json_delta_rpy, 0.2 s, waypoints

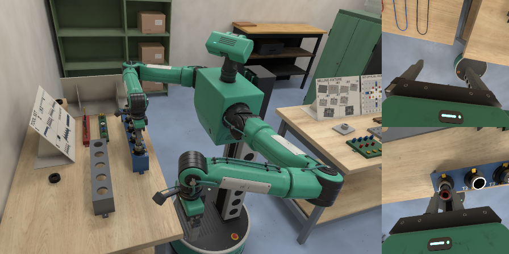R 471 -45 187, 0 0 -100, 0 -100 0, 31. L 437 548 306, 0 0 -100, 0 -100 0, 110. Base. Camera 640 979 960, -33 -76 -56, -94 34 9

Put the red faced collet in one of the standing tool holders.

{"right": {"position": {"x": -0.4, "y": -0.7, "z": -19.8}, "rotation": {"roll": 0.0, "pitch": 0.2, "yaw": 0.0}, "grip": 0.00}, "left": {"position": {"x": 0.1, "y": -0.1, "z": 0.0}, "rotation": {"roll": 0.1, "pitch": -0.1, "yaw": 0.0}}}
